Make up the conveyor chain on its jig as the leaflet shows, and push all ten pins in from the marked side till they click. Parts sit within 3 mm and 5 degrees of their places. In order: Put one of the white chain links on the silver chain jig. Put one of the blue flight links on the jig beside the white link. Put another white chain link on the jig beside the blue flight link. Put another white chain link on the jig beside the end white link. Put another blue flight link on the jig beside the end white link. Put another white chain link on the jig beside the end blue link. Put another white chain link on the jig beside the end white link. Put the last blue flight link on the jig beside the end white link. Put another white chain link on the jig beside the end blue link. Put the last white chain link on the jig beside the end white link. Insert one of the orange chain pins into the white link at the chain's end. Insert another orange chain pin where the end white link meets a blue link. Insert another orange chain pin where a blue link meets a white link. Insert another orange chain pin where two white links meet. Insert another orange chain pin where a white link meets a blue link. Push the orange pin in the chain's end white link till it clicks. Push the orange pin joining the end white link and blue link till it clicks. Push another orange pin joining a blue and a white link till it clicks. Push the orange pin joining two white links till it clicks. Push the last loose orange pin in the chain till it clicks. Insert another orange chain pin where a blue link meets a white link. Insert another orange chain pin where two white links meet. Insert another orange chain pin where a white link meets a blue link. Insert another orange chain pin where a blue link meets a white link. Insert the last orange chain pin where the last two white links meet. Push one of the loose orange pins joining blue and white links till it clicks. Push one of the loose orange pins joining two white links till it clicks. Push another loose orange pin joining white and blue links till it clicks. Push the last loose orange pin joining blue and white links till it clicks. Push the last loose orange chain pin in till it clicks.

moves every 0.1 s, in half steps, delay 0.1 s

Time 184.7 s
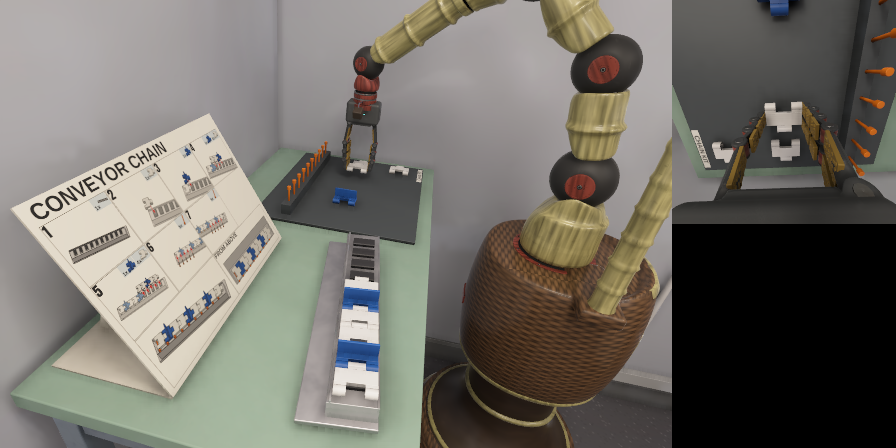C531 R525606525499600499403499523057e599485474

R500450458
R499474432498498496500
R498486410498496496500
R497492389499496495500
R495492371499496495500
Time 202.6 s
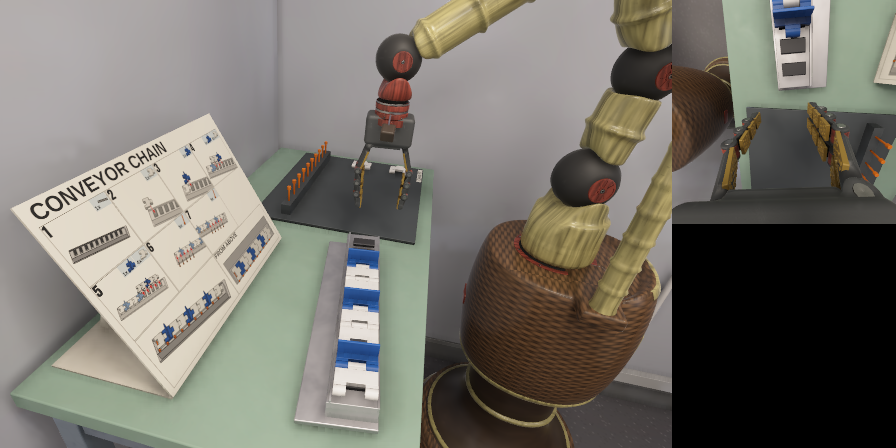C531 R532594442500600498401500514076e622473443

R536502631
R539502630503504499500
R541502630
R540504629503504499500
R538504628
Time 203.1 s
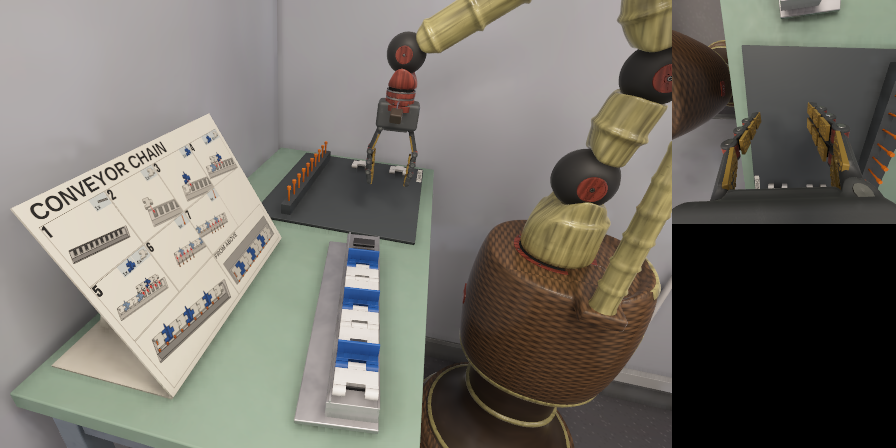C531 R541595475499600498401500517076e627473448

R536504627504504498500
R538504628
R538504628504504500500
R539504626
R537500625503504499500
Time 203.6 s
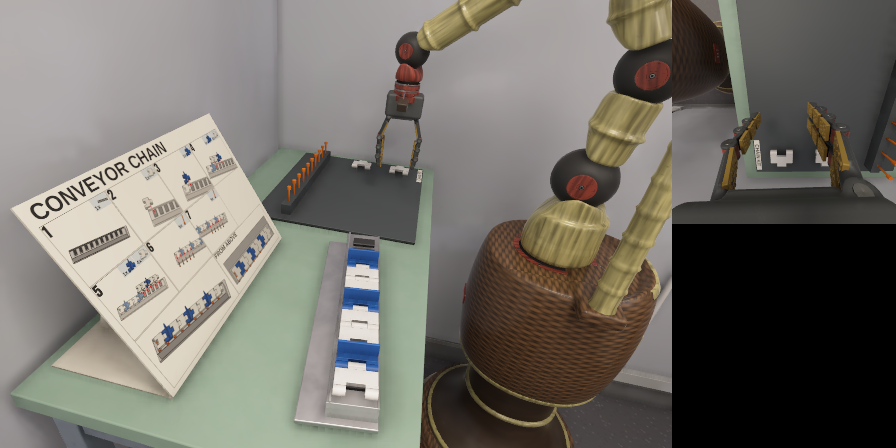C531 R550597507499600498402500520076e624474455

R536502619
R532502610504502498500
R527506591504502498500
R522510572
R516518547503502499500
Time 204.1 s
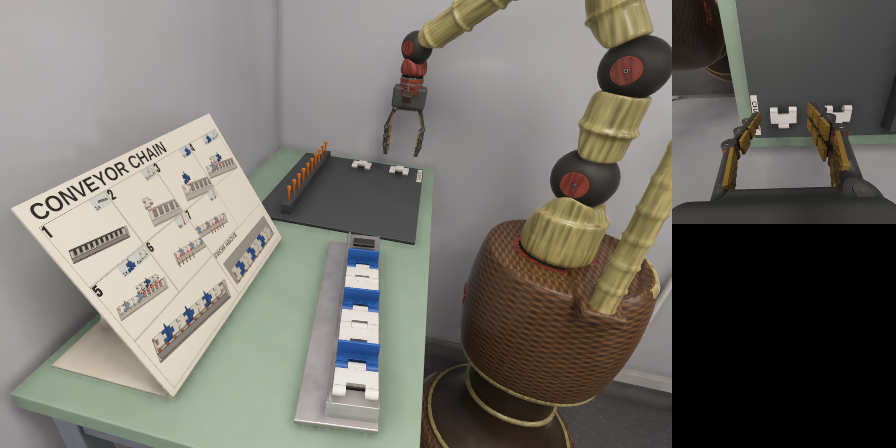C531 R558598534500600498403500523076e619476467

R509522528
R503520511
R501512503
R501504498
R501498498502500501500
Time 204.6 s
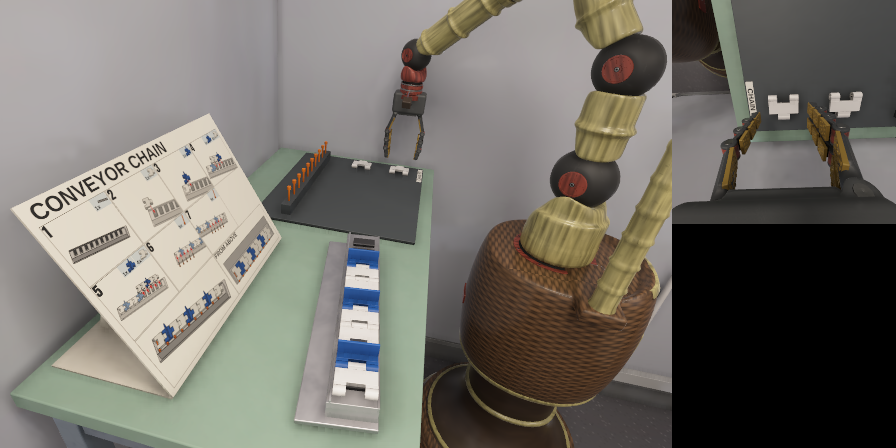C531 R560603540500600499403501523076e617479473

hold
hold
hold
R500498496
hold
R501498494
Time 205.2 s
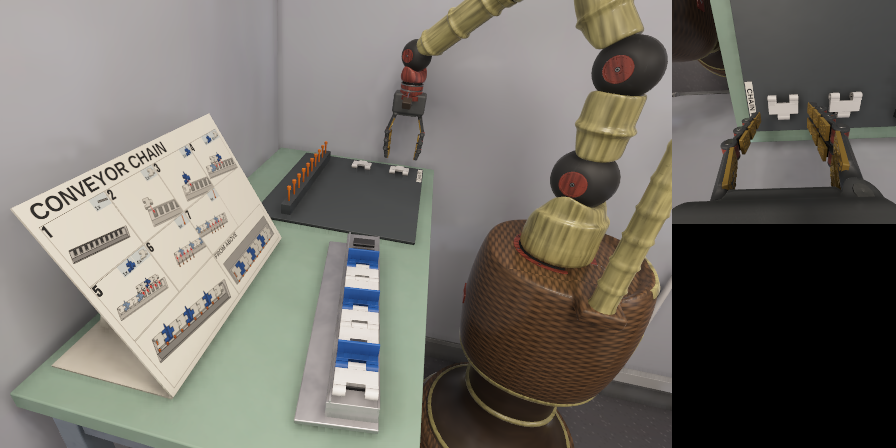C531 R559604540500600499403500523076e617479472

hold
hold
R501496498
R501498498
R501506498
R501516498
